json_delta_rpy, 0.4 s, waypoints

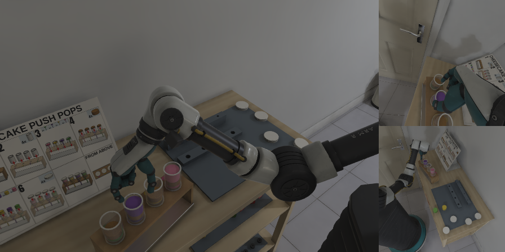R 623 -68 249, -11 18 -98, 88 48 -1, 35, tips 15 12 124, 15 81 125, 6 44 74, -10 40 66, -21 39 60. Base. Camera 453 325 803, 9 -76 -65, -99 -12 1

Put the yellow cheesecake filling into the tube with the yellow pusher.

{"arm": {"position": {"x": -0.5, "y": -6.7, "z": -0.2}, "rotation": {"roll": 0.5, "pitch": 0.0, "yaw": 0.0}, "thumb": {"thumb_x": 0.1, "thumb_y": 0.1, "thumb_z": 0.0}, "index": {"index_x": 0.0, "index_y": 0.2, "index_z": 0.0}, "middle": {"middle_x": 0.0, "middle_y": 0.0, "middle_z": 0.1}, "ring": {"ring_x": 0.0, "ring_y": 0.0, "ring_z": -0.1}, "little": {"little_x": 0.3, "little_y": 0.0, "little_z": 0.2}}, "base": {"forward": 0.2, "left": -2.3, "turn_left": 0.0}}
